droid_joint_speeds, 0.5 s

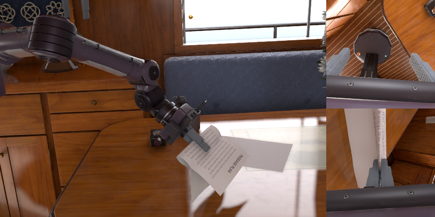R joints 10 100 -37 100 -51 -46 76, 399 -686 122, 23 -75 -62, 18 -59 79, 2. L joints 163 -10 -134 79 -32 81 -165, 438 -73 448, 0 0 -100, 0 -100 0, 110. Torso joints 683. Camera -375 -1351 595, 65 69 -33, 71 -70 -5

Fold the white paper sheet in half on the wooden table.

[-0.04, -0.12, -0.03, 0.07, -0.04, -0.12, 0.09, 0.95, 0.00, 0.00, 0.00, 0.00, 0.00, 0.00, 0.00, 0.00, 0.000]
